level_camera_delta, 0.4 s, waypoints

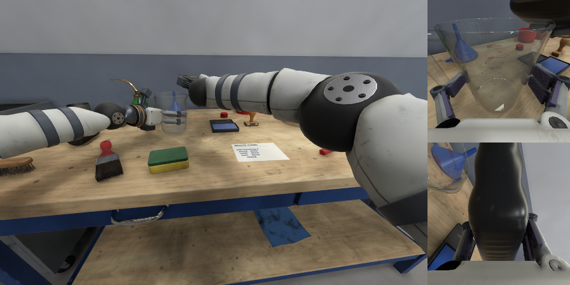R -33 67 597, -2 8 100, 36 -93 8, 56. L -163 160 554, 43 24 87, 89 0 -45, 114. Camera 225, 0 45 89, 100 0 0

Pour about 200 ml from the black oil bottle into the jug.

R502489500503500484490 L500500500500500500491
